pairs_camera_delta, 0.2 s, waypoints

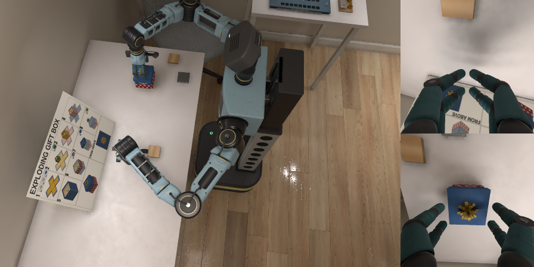R -276 -308 1414, -3 37 93, -5 93 -37, 82, tips 18 -47 131, 19 52 131, -19 47 131, -19 -47 131. L -334 80 1301, -29 13 95, -6 99 -16, 6, tips 19 11 131, 19 -11 131, -19 -12 131, -19 11 131. Base. Camera 2118, 2 -37 -93

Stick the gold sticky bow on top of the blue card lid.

R: position x=+4 y=-14 z=-26 rotation rx=+0.0 ry=+0.1 rz=-0.1 grip=-1 thumb thumb_x=+0 thumb_y=-1 thumb_z=+0 index index_x=+0 index_y=-2 index_z=+0 middle middle_x=+0 middle_y=+2 middle_z=+0 ring ring_x=+0 ring_y=-2 ring_z=+0 | L: position x=+0 y=+0 z=+0 grip=+1 thumb thumb_x=+0 thumb_y=+0 thumb_z=+0 index index_x=+0 index_y=+0 index_z=+0 middle middle_x=+0 middle_y=+1 middle_z=+0 ring ring_x=+0 ring_y=+0 ring_z=+0 | base forward=+0 left=+0 turn_left=+0.0
